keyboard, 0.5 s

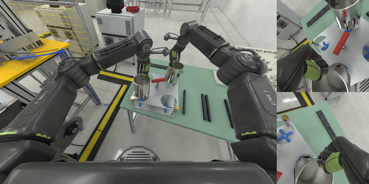R 234 388 548, 5 93 -36, -8 36 93, 0, tips 15 33 123, 21 46 124, 4 47 123, -12 47 122, -28 48 109. L 39 387 416, -10 94 -32, -25 -33 -91, 0, tips 15 -34 123, 21 -46 124, 5 -48 123, -12 -47 122, -28 -49 109. Base. Head 0 52. Camera 592, 0 79 62, 100 0 0

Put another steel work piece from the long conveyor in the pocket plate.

R> d3 f25 w1 i2 l1 L> f26 w2 i1 j1
